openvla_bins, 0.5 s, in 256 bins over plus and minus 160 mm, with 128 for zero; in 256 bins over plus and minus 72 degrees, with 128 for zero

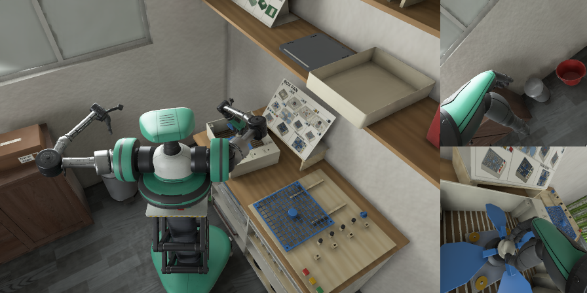R 120 -84 1933, -1 67 74, 94 26 -23, 30, tips 15 25 124, 24 69 125, 7 70 125, -10 40 62, -21 40 56. L -606 -113 1686, 0 67 75, 42 68 -61, 96, tips 15 12 123, 21 -106 124, 4 -106 125, -13 -107 122, -28 -104 102. Base. Camera 2271, -1 -67 -74

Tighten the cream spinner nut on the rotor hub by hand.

127 127 127 129 62 54 101 128 126 128 128 129 128 128 129 128 128 128 131 128 128 129 128 128 128 128 128 128 255 128 128 128 128 128 128 128 128 128 128 128 128 128 128 128 128 128 128
